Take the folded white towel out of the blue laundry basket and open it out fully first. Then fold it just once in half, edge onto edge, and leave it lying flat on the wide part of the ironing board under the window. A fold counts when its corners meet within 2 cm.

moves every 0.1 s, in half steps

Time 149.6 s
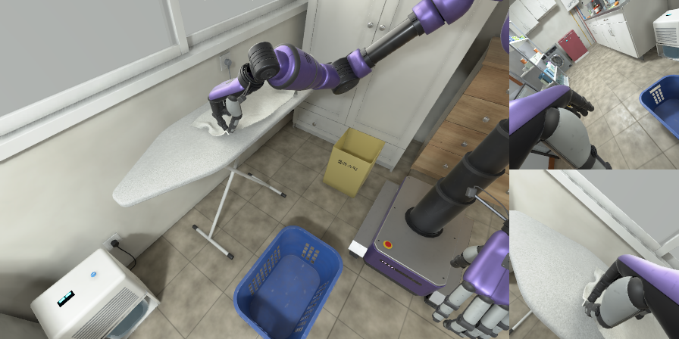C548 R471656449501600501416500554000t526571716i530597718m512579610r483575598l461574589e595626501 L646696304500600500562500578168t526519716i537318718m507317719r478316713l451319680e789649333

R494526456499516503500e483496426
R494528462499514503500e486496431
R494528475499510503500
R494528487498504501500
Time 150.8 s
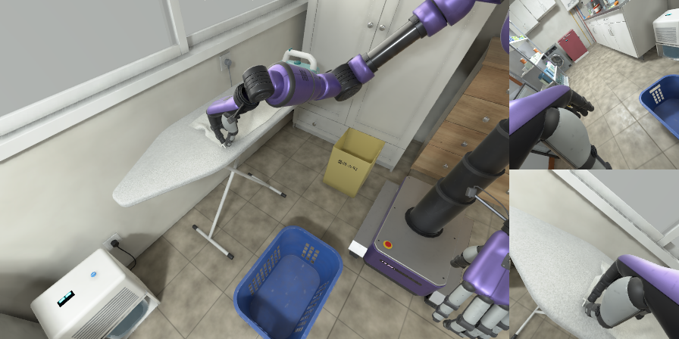C548 R468667442500600500422500563000t526571716i530597718m512579610r483575598l461574589e594627490 L646696304500600500562500578168t526518716i537318718m507317719r478316713l451319680e789649333

hold
hold
hold
hold
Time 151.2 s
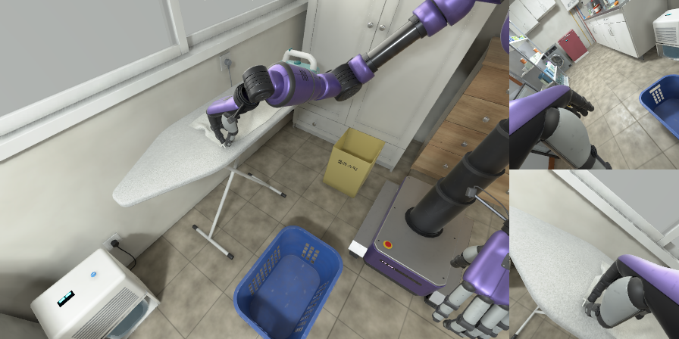C548 R468667442500600500422500563000t526571716i530597718m512579610r483575598l461574589e594627490 L646696304500600500562500578168t526518716i537318718m507317719r478316713l451319680e789649333

hold
hold
hold
hold
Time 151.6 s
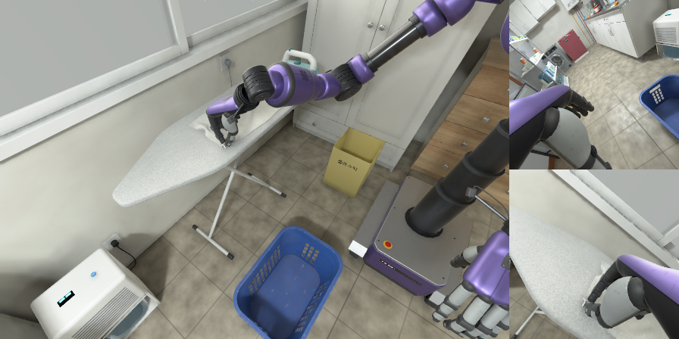C548 R468667442500600500422500563000t526571716i530597718m512579610r483575598l461574589e594627490 L646696304500600500562500578168t526518716i537318718m507317719r478316713l451319680e789649333

hold
hold
hold
hold
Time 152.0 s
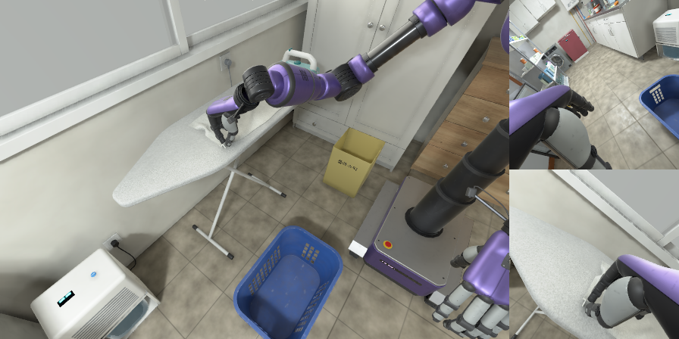C548 R468667442500600500422500563000t526571716i530597718m512579610r483575598l461574589e594627490 L646696304500600500562500578168t526518716i537318718m507317719r478316713l451319680e789649333

hold
hold
hold
hold
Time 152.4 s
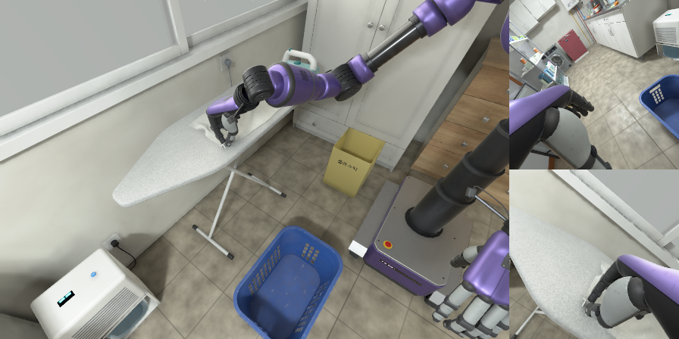C548 R468667442500600500422500563000t526571716i530597718m512579610r483575598l461574589e594627490 L646696304500600500562500578168t526518716i537318718m507317719r478316713l451319680e789649333

hold
hold
hold
hold
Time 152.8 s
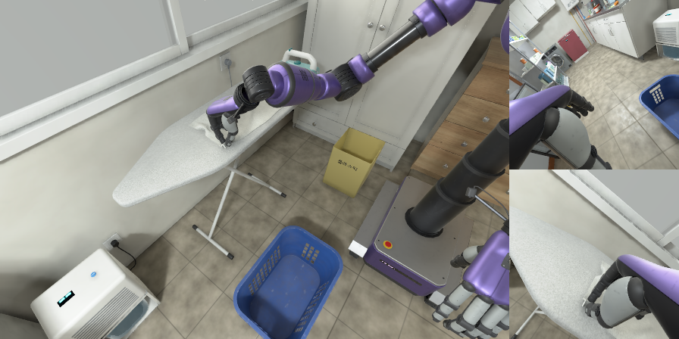C548 R468667442500600500422500563000t526571716i530597718m512579610r483575598l461574589e594627490 L646696304500600500562500578168t526518716i537318718m507317719r478316713l451319680e789649333

hold
hold
hold
hold
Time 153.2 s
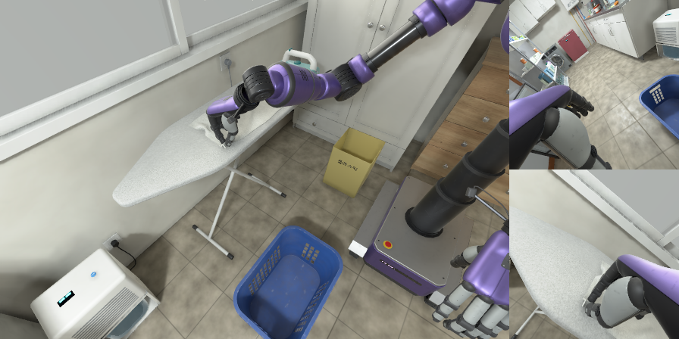C548 R468667442500600500422500563000t526571716i530597718m512579610r483575598l461574589e594627490 L646696304500600500562500578168t526518716i537318718m507317719r478316713l451319680e789649333

hold
hold
hold
hold
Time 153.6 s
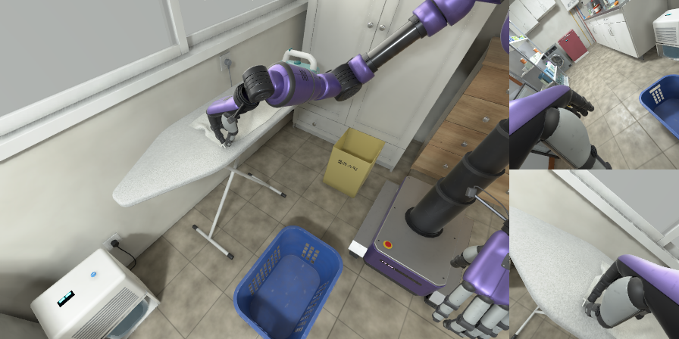C548 R468667442500600500422500563000t526571716i530597718m512579610r483575598l461574589e594627490 L646696304500600500562500578168t526518716i537318718m507317719r478316713l451319680e789649333

hold
hold
hold
hold
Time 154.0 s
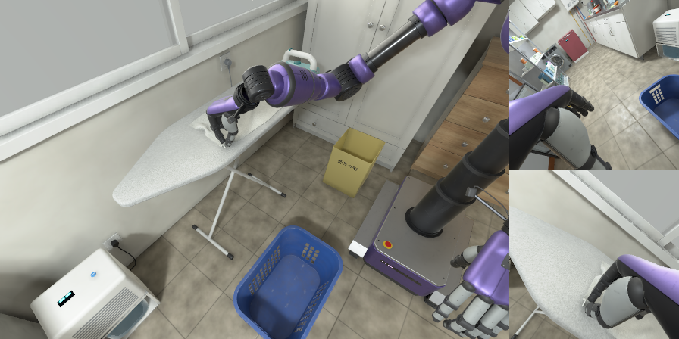C548 R468667442500600500422500563000t526571716i530597718m512579610r483575598l461574589e594627490 L646696304500600500562500578168t526518716i537318718m507317719r478316713l451319680e789649333

hold
hold
hold
hold
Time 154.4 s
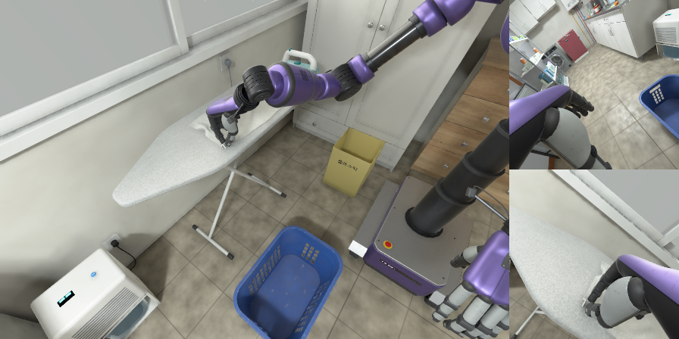C548 R468667442500600500422500563000t526571716i530597718m512579610r483575598l461574589e594627490 L646696304500600500562500578168t526518716i537318718m507317719r478316713l451319680e789649333

hold
hold
hold
hold
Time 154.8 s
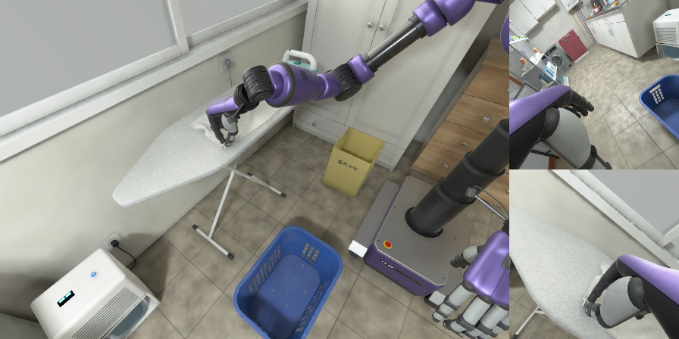C548 R468667442500600500422500563000t526571716i530597718m512579610r483575598l461574589e594627490 L646696304500600500562500578168t526518716i537318718m507317719r478316713l451319680e789649333

hold
hold
hold
hold
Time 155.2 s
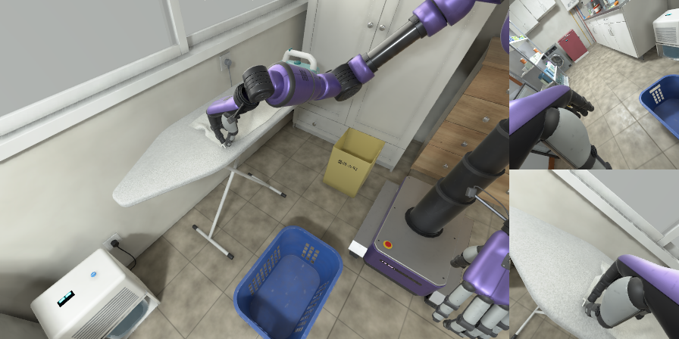C548 R468667442500600500422500563000t526571716i530597718m512579610r483575598l461574589e594627490 L646696304500600500562500578168t526518716i537318718m507317719r478316713l451319680e789649333

hold
hold
hold
hold
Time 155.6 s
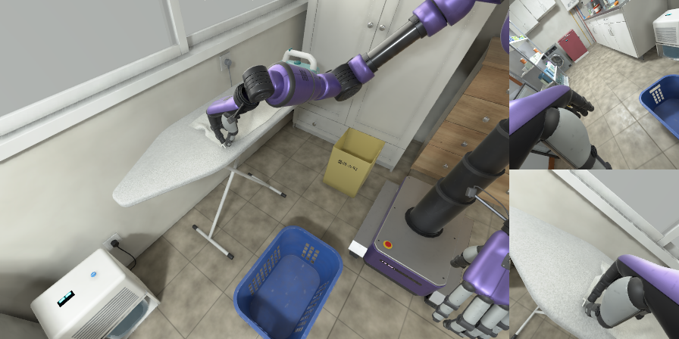C548 R468667442500600500422500563000t526571716i530597718m512579610r483575598l461574589e594627490 L646696304500600500562500578168t526518716i537318718m507317719r478316713l451319680e789649333

hold
hold
hold
hold
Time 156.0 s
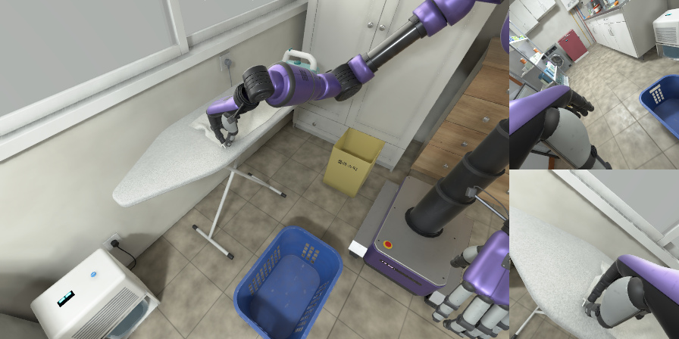C548 R468667442500600500422500563000t526571716i530597718m512579610r483575598l461574589e594627490 L646696304500600500562500578168t526518716i537318718m507317719r478316713l451319680e789649333

hold
Rt503518493i502482493m499499503r500500502l501499502
Rt502497499i499501498m499497507r500499506l503495505
Rt501479502i497517501m500495513r500496514l502496512
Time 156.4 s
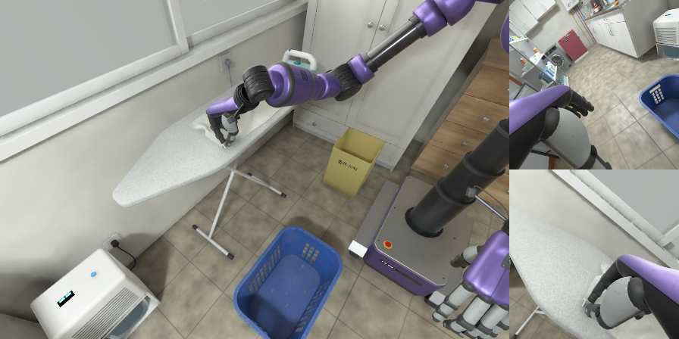C548 R468667442500600500422500563000t526569715i529598717m511576615r483574602l463570593e594627490 L646696304500600500562500578168t526518716i537318718m507317719r478316713l451319680e789649333

Rt501475502i497521502m500499514r500497508l501498507
Rt500477503i497520503m500501510r500499504l500499504
Rt499491501i498508501m499502506r500500504l500500503
Rt500499500i499504500m499500503r500500504
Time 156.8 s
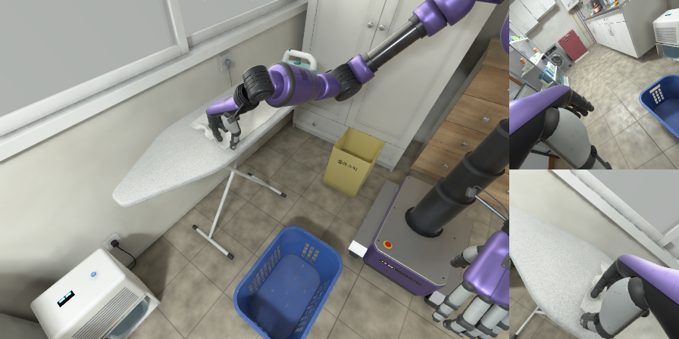C548 R468667442500600500422500563027t526544718i526619719m511576629r483571612l462569601e594627490 L646696304500600500562500578168t526518716i537318718m507317719r478316713l451319680e789649333

Rr500500504l500500503
Rt500501500i499501500m500500501r500499503l501499502
Rl501499502
hold
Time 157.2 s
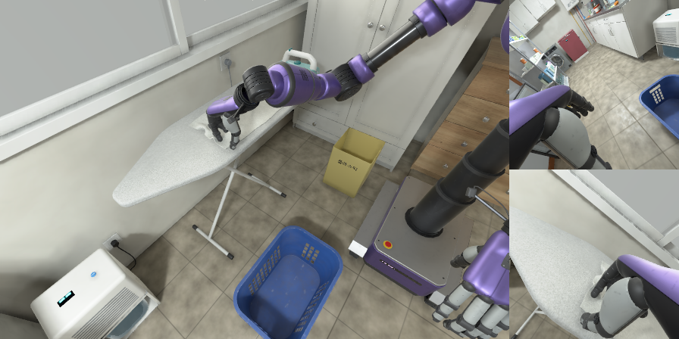C548 R468667442500600500422500563026t526545718i526620719m511576630r483570615l463568604e594627490 L646696304500600500562500578168t526518716i537318718m507317719r478316713l451319680e789649333

Ri500500501
Ri500499501
Ri500499500
R501496502i499499500
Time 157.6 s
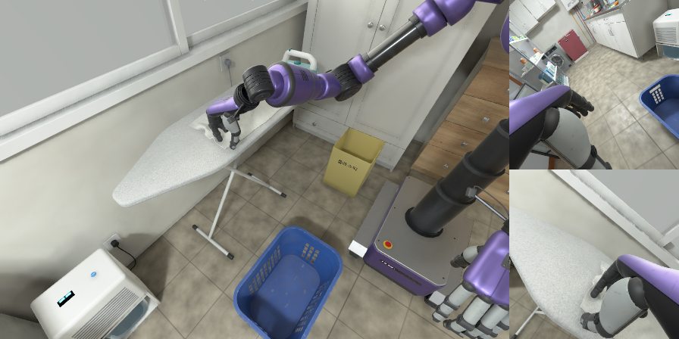C548 R468667442500600500422500563026t526545718i526619720m511576630r483570616l463568604e594627490 L646696304500600500562500578168t526518716i537318718m507317719r478316713l451319680e789649333

R501472504i499499499
R502438506499498498500
R502416518499494498500
R503414535499488496500i500499500
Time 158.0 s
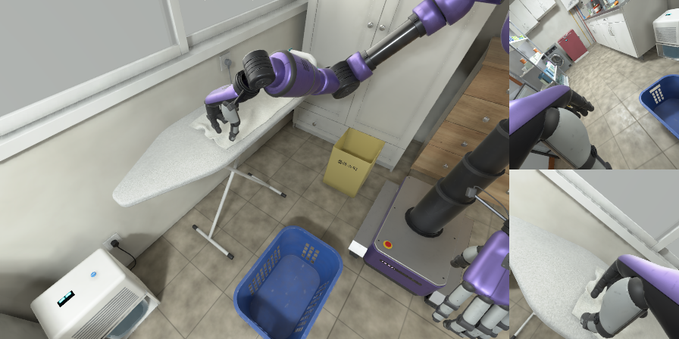C548 R468654444500600500420499560025t526546718i526618719m511576630r483570616l463568604e592625491 L646696304500600500562500578168t526518716i537318718m507317719r478316713l451319680e789649333

R502422554498482494500e473468534
R501424569496476495500
R503424581496472493500
R505426589496470493500m499500500
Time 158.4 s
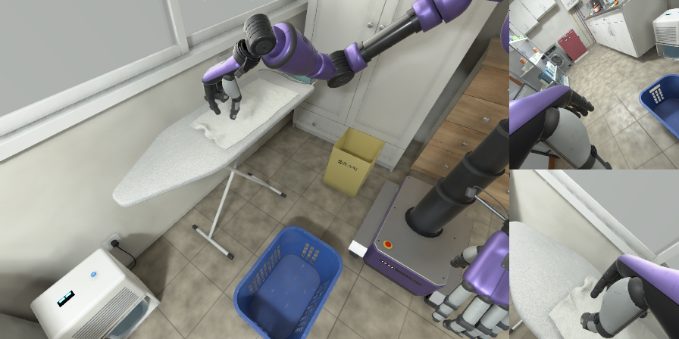C548 R469639458503600499410503544025t526546718i526618720m511576630r483570616l463568604e590620505 L646696304500600500562500578168t526519716i537318718m507317719r478316713l451319680e789649333

R505432595498468492500i501500500
R506440599497468490500
R508448604499468490500
R510454606499468492500
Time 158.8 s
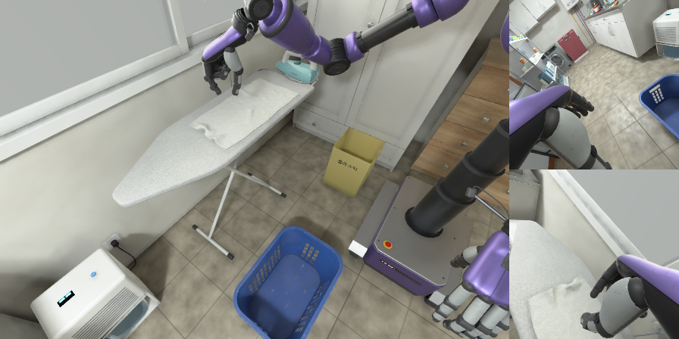C548 R470627479508600499402508520025t526546718i528618720m510576630r483570616l463568604e590615521 L646696304500600500562500578168t526518716i537318718m507317719r478316713l451319680e789649333

R514462609501468491500m499500500
R514468611501470491500
R514472611501470491500
R515472608501468491500
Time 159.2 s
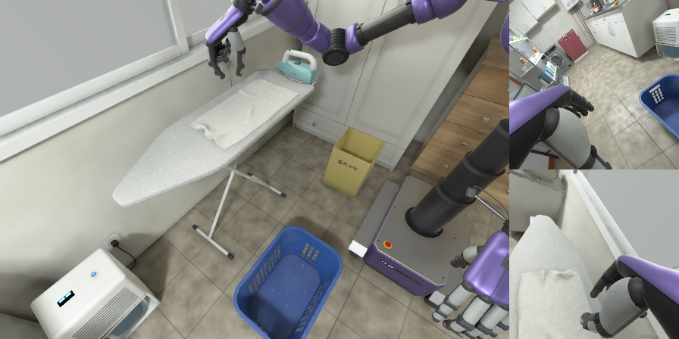C548 R473620502514599501401514494025t526545718i528618720m510576630r483570616l463568604e592610535 L646696304500600500562500578168t526518716i537318718m507317719r478316713l451319680e789649333

R515472608503468491500i501500500m499500500
R516470610504468492500
R516472610503468491500m498500500
R515472608503468491500i501500500
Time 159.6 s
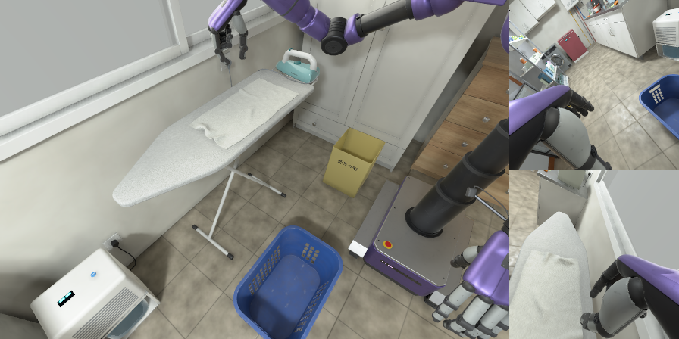C548 R476614526518598506407519469025t526545718i530618720m508576630r483570616l463568604e593602544 L646696304500600500562500578168t526518716i537318718m507317719r478316713l451319680e789649333

R514470609506470492500
R515472606506470492500i501501500
R510478572505480494500i500501500
R505490530m499500500
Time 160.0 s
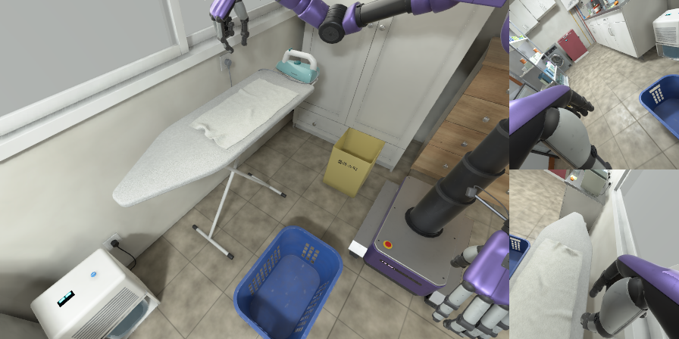C548 R479610544521597509416522451025t526545718i531618720m508576630r483570616l463568604e590592552 L646696304500600500562500578168t526519716i537318718m507317719r478316713l451319680e789649333

Ri499500500
hold
R501498497504500499500t500503500m499500500
R500512466501490502500i500497500
